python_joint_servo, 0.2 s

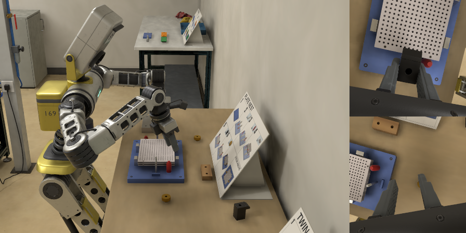R joints 88 76 -62 115 -83 94 11, 413 -318 204, 30 16 -94, 48 -88 0, 35. L joints 72 35 -62 121 -91 91 -7, 353 40 118, 0 -36 -93, -100 0 0, 28. Torso joints 381. Base. Camera 393 -1592 869, 2 92 -40, 100 -2 1
right.servo_j([1.539, 1.334, -1.089, 2.003, -1.452, 1.637, 0.192])
right.gripper.move(0.035)
left.servo_j([1.258, 0.603, -1.085, 2.110, -1.594, 1.594, -0.128])
left.gripper.move(0.028)
torso.move(0.381)
base.move(0.000, 0.000, 0.000)

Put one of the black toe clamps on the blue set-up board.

left.servo_j([1.226, 0.612, -1.105, 2.116, -1.631, 1.570, -0.141])
left.gripper.move(0.000)
